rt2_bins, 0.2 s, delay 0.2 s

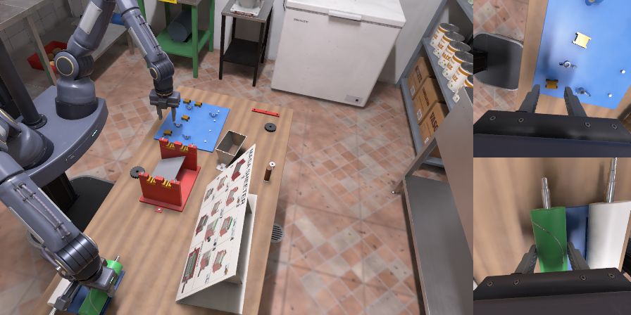R 532 -464 26, 0 0 -100, -100 -4 0, 52. L 428 211 83, 0 0 -100, 98 20 0, 44. Base. Camera 908 -680 933, -13 67 -73, 96 27 8

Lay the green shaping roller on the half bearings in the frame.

0 128 128 128 128 129 128 158 128 128 128 128 128 128 152 128 128 128
